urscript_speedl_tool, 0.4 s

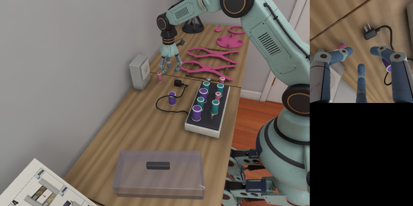R 26 600 884, 1 100 -1, 14 -1 -99, 43, tips 0 -29 146, 26 15 147, -26 15 147. Base. Camera 716, -6 69 72, 100 9 0

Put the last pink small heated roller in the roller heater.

speedl(in_tool([-0.105, -0.106, 0.051, 0.01, 0.00, -0.02]), a=5)
rq_move(178)
set_thumb([0.000, 0.000, 0.000])
set_index([0.000, 0.000, 0.000])
set_middle([0.000, 0.000, 0.000])
set_base([0.000, 0.000, 0.000])
